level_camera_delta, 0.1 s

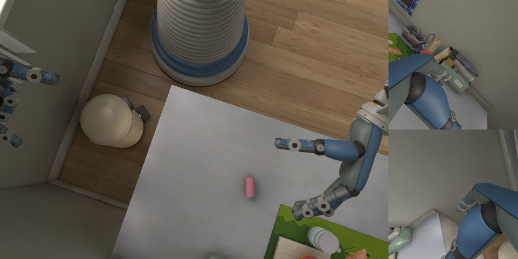R -370 615 116, 78 46 -43, -61 35 -71, 111, tips 26 -18 196, 27 168 197, 11 70 120, -18 64 107. L 250 683 -43, -91 36 -20, -28 -20 94, 154, tips 26 17 196, 37 -167 198, 7 -167 200, -22 -169 194. Camera 1659, 1 99 12, 100 -1 0

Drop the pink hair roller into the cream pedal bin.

R500500500500500500499t500500500i500500500m500500500r500500501 L500500500500500500480i493500499m500564480r500559493
